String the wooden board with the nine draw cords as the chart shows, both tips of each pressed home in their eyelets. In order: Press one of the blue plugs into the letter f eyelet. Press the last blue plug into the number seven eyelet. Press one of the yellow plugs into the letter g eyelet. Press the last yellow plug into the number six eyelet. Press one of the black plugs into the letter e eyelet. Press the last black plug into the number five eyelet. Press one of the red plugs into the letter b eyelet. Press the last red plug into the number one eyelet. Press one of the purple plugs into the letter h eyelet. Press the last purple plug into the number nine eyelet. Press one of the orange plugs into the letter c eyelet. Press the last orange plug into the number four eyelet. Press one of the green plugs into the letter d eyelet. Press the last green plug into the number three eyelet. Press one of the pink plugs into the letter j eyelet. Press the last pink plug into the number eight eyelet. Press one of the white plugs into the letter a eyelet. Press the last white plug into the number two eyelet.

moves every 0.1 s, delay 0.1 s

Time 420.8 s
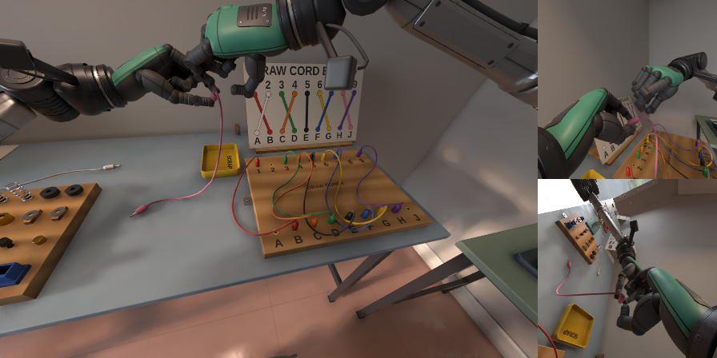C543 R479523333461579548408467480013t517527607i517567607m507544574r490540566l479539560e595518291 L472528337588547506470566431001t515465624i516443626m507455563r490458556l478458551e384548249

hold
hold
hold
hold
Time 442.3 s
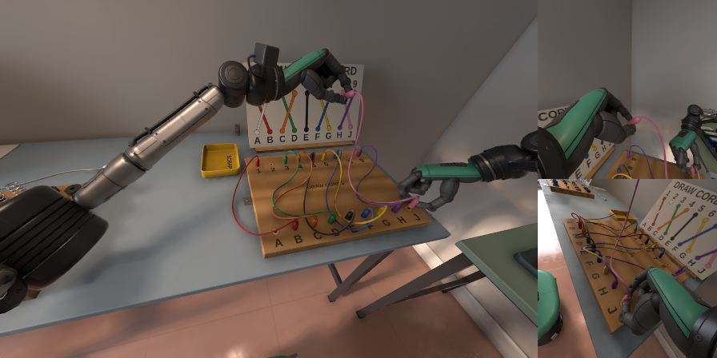C543 R589580322476594477421495562002t518533607i519556609m507545563r490543556l479542551e627533238 L537528349588547494461566435001t515465625i516443625m507455563r490457556l478458551e431552280

R500510499
R500510499
R500508500
hold
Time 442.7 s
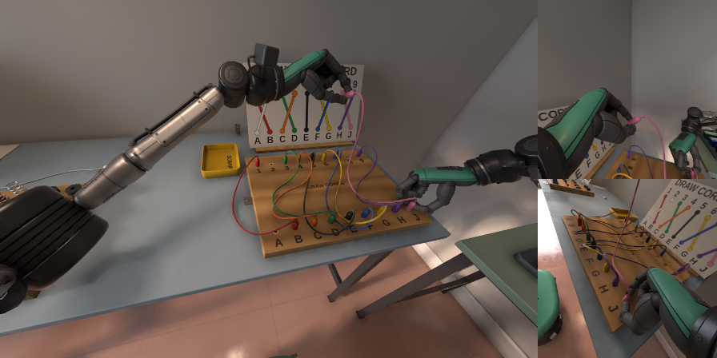C543 R589583323476594478421495562002t518533607i518556608m507545563r490543556l479542551e627533239 L537528349588547494461566435001t515465624i516443625m507455563r490457556l478458551e432552280

hold
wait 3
R500505500t500510495i502489494
R500504500t501500500i500499500
R500503500t500499500i500501500
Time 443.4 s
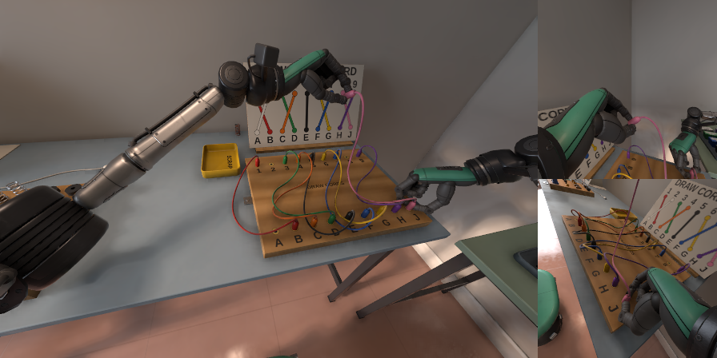C543 R589583323476594478421495562002t518533607i518556609m507545563r490543556l479542551e627533239 L537528349588547494461566435001t515465624i516443625m507455563r490457556l478458551e432552281

R500501500t500498500i500502500
Rt500497501i500502500
R500498500t500497501i500503500
R501496501t499492500i499510499m500499504r500498503l500498502
